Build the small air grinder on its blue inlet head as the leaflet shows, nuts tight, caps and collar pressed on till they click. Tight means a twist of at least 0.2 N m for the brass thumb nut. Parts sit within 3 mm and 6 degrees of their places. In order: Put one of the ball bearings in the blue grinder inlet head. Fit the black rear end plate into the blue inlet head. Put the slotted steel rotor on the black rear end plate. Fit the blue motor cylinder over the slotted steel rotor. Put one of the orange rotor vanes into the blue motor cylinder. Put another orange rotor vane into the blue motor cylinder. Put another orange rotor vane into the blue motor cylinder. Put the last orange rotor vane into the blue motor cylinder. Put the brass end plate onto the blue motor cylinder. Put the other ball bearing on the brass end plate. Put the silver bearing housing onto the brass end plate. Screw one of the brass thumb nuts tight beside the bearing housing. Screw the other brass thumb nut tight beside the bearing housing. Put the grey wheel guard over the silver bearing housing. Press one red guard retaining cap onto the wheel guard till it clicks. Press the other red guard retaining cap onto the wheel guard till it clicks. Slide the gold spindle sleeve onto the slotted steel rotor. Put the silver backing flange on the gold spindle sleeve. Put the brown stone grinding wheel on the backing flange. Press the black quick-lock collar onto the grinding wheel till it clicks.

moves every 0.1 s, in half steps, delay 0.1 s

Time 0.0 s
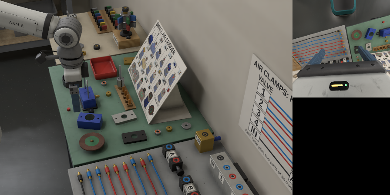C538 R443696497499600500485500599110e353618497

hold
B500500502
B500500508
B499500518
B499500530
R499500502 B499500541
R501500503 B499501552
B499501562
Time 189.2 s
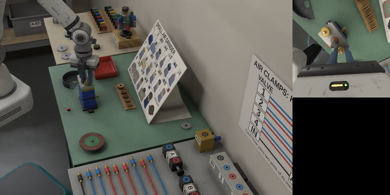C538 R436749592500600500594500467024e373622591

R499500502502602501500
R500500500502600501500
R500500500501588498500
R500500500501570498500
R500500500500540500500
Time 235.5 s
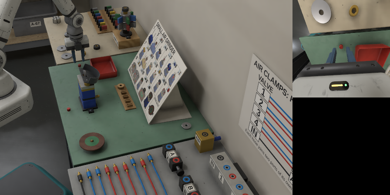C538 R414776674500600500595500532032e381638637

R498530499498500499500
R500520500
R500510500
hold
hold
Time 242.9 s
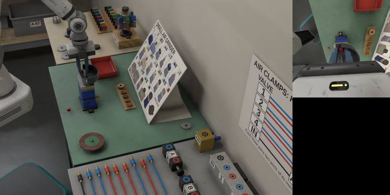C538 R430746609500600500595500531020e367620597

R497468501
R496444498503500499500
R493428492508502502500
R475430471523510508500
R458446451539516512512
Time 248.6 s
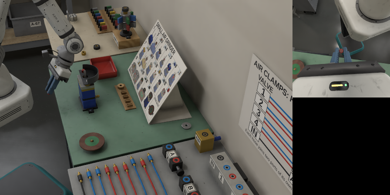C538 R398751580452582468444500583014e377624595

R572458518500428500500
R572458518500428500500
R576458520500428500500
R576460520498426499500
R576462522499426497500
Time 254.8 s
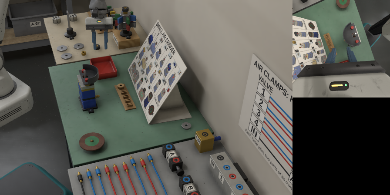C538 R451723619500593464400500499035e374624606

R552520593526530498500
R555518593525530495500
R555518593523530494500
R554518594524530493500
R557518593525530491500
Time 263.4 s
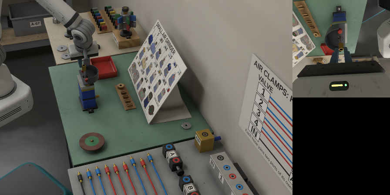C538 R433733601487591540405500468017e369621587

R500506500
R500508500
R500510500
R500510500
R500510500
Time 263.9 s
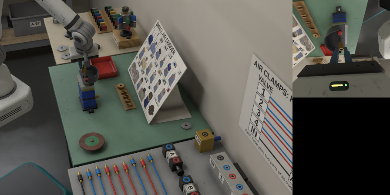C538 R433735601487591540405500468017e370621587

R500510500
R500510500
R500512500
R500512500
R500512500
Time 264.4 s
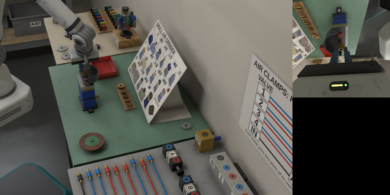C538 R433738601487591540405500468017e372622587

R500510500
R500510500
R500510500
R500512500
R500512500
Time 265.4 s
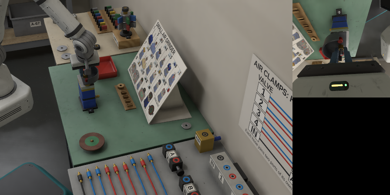C538 R433744601487591540405500468017e377624586

hold
R500502500
hold
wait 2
R499500502500500500515
R499500502500500500508
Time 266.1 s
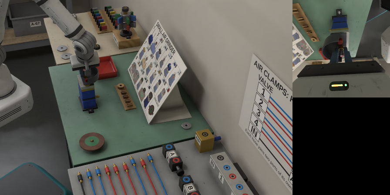C538 R433745601487591540405500468017e377624586

R500500500
hold
hold
hold
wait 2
R500486500
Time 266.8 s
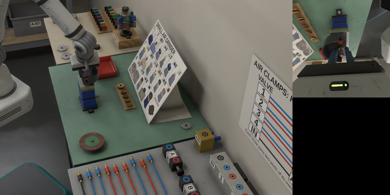C538 R433745601487591540405500468025e377624586

R500470500
R501444498500502500500
R506422492501504503533
R529422475502514501500
R554438454504524502500
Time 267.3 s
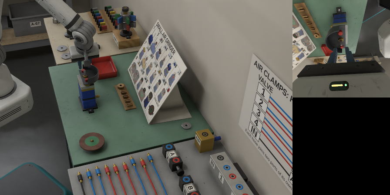C538 R434732600487591541404500471031e370621587

R571468438505530503500
R579498431506534501500
R582520430507536499500
R581532432507536499500
R581538432505536498500
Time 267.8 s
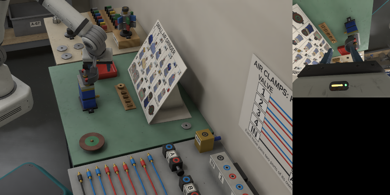C538 R454728583500588547400499501058e378625580

R579538431505536498500
R579538431505536498500
R580538429505536498500
R580538429505538498500
R581538432505538496500
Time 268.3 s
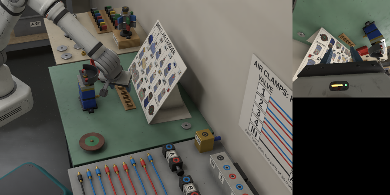C538 R476738565516585550406499533058e394635568

R584538436505534496500
R588540440505532496500
R594542455503530495500
R596544472502526496500
R600544494502520496500
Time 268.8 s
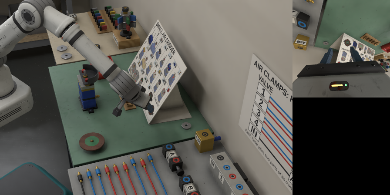C538 R499749550533583546420499559058e407650558

R603544511501514498500
R599542527501508498500
R594540541
R593540547
R591540546
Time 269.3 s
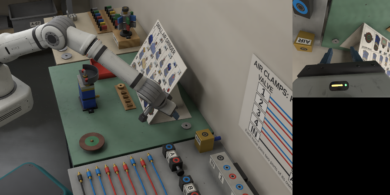C538 R525760555537582544425499566058e423671559

R578546541
R560550532
R535546519
R513534509
R503516504
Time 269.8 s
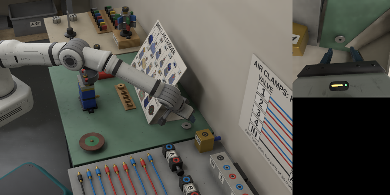C538 R541772563537582544425499566058e434696563

R499506502
hold
hold
R501506498
R501514498498500499500
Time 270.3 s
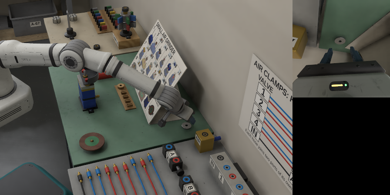C538 R541773563538582543425499566058e434697563

R502526496
R501530498
R499528497
R501520498
hold
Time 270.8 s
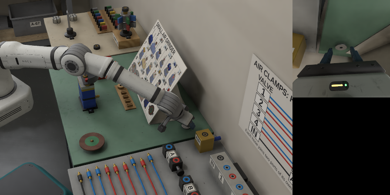C538 R541780562538582543425500566058e435701562

R500502500
hold
R500500500500502500469
R500500500
hold
hold
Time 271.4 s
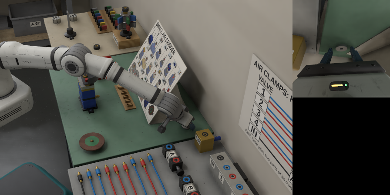C538 R541781562538582543426500567057e435702562

hold
hold
hold
hold
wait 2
R500500500500500500524
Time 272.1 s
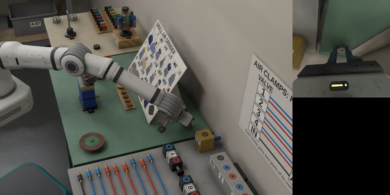C538 R541781562538582543426500567027e435702562

hold
hold
hold
hold
hold
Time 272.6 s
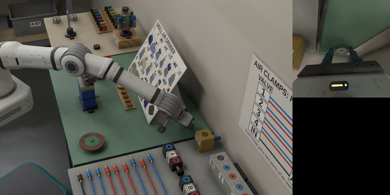C538 R541781562538582543426500567051e435702562

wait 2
R507500508
R513502514
R514504516
R511504513
hold
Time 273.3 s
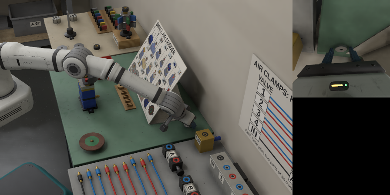C538 R544782565538582543426500567051e436705564

hold
hold
R502498501501500498476
hold
R500500500
hold
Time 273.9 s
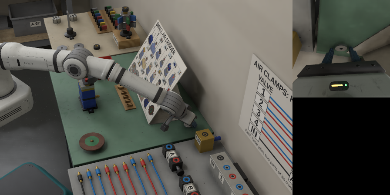C538 R544782566539582543426500567046e436706564

hold
hold
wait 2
R500488500
R497472496
R491452484
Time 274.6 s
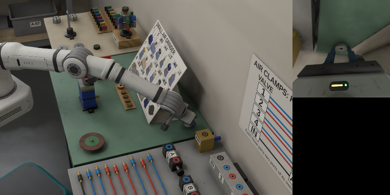C538 R544780566539582543426500567039e436706564

R477440467
R450444458
R423454457
R407460462499498502500
R403464465
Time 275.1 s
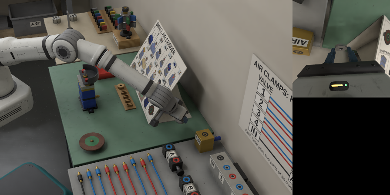C538 R532767556539581543426501567039e430685560

R403466469
R401464477499496502500
R401462491499490502500
R401460504501486503500
R401460520501480503500
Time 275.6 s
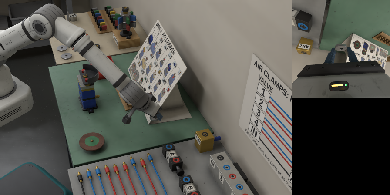C538 R505757551537582544423501563039e415659557

R404460535500474500500
R410462550500468500500
R415464562501466503500
R419466568501464503500
R421464569499462502500
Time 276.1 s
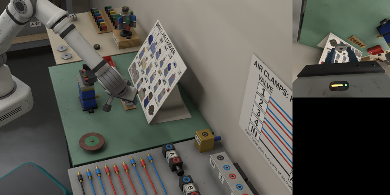C538 R481747562524582552409500542039e401643562

R421464569500462500500
R420464571500462500500
R420464571499462502500
R421464569501462503500
R421464569501462503500
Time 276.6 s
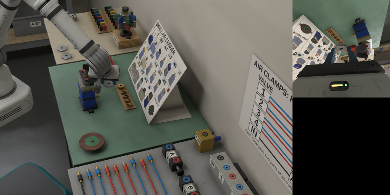C538 R459737581506582556400501509039e389631572

R419466568500462500500
R419468568500462500500
R422472565501462503500
R438492553501468503500
R454514539500478500500
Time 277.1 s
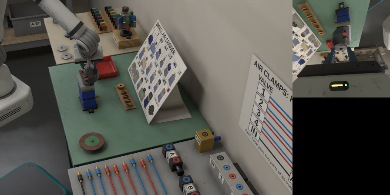C538 R437730598486582555403500475039e375623582

R475526521500488500500
R492526507
R502516501
hold
hold
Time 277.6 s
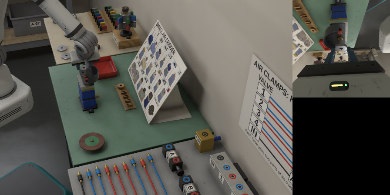C538 R433735602482582554405500468039e376623584

hold
hold
R500502500502500501500
R501506498
R503506499
R500506500
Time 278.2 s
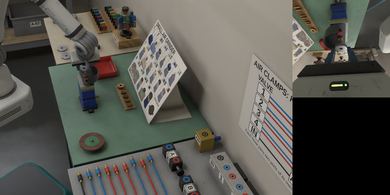C538 R433736602482582555405500468039e377624584

R500506500
R500506500
R500506500
R500506500
R500508500
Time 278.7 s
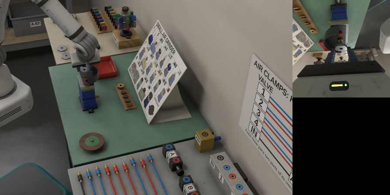C538 R433737602482582555405500468039e378624583

R500510500
R500510500
R501510498
R501510498
R501512498
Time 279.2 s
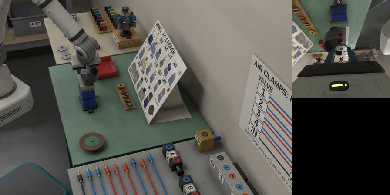C538 R433740602482582555405500468039e380625583

R501510498
R501510498
R501506498
R501504498
R501502498
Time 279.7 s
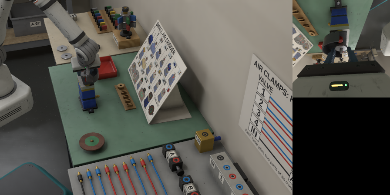C538 R433743602482582555405500468039e382626583

R501502498
hold
R501500498500500500515
R501500498500500500508
hold
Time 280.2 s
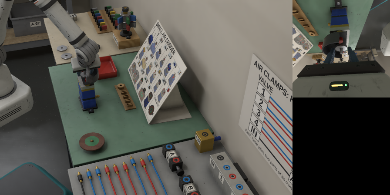C538 R433743602482582555405500468046e382626582

hold
R499500502
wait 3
R500488500
R499472497498502499500
R502450488496508500500
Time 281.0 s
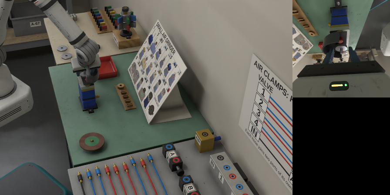C538 R433742602482582555405500468047e382626583

R505438473494518499540
R511454445488536498540
R515482415479554498540
R518514403475562500540
R518536401477564501540
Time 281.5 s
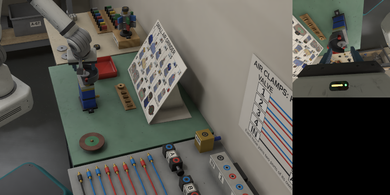C538 R435732591497587549400500494065e368621583

R518550401476562503536
R514554401476562507500
R510556404476562510500
R510558404477560513500
R512558405481560515500
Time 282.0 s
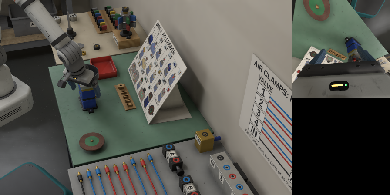C538 R439744564514596525413499550110e371622577

R509558405483560516500
R507558406483560518500
R507558411485558519500
R505562426489548517500
R504562446493536512500
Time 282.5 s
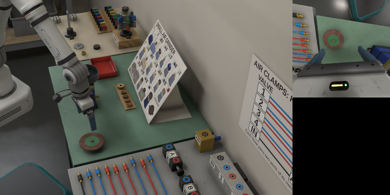C538 R442759539506600504453499588110e384630567

R502548471496520507500
R500534491
hold
R499506502
hold
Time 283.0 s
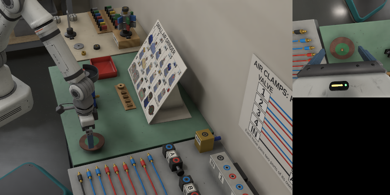C538 R442770532500600500469500595110e393637560

hold
R500508500
R501518503
R501528503
R501534503
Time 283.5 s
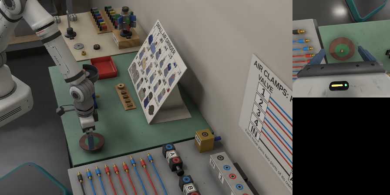C538 R442773532500600500468500595110e394638560

R499532502
R500524500
R500512500
hold
hold
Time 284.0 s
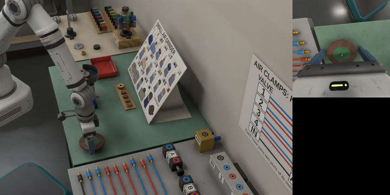C538 R442779533500600500468500595110e398642558

R500500500500500500476
hold
hold
hold
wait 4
R500486500
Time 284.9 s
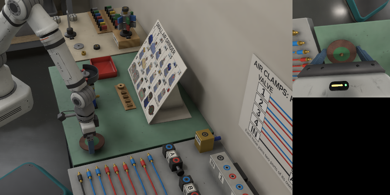C538 R442779532500600500468500595098e398642558

R499470502
R499446502498500499500
R499424506
R499408515
R496404525
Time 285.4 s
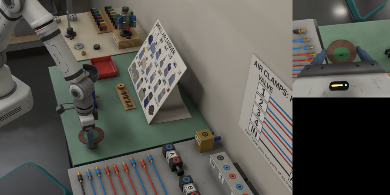C538 R442768533500600499468501595098e392636562

R493408539
R489414555
R488426570
R486438581
R486454590
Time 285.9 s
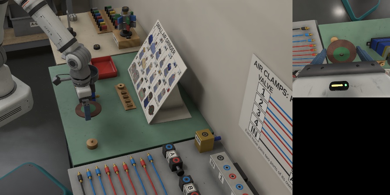C538 R440745545500600499468501595098e376625575

R483464595
R483472600
R482476602
R482478602
R482480602
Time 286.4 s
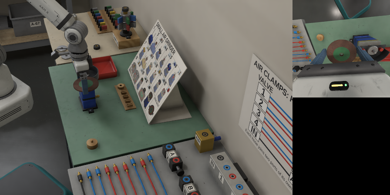C538 R435735571500600499468501595098e363619587

R484482603
R484488598
R487506579
R492524554
R497532528
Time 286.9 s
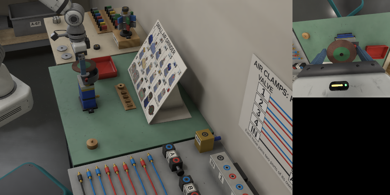C538 R430732596500600498468502595098e356618592

R500528509
R500516500
R500504500
hold
hold
R500500500
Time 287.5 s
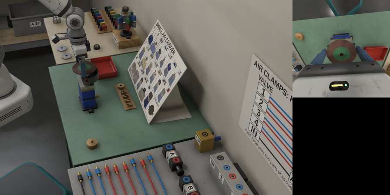C538 R430737600500600499468501595098e359618593

R499502497502498501500
R497504496
R497506496
R498506499
R500506500
R500506500
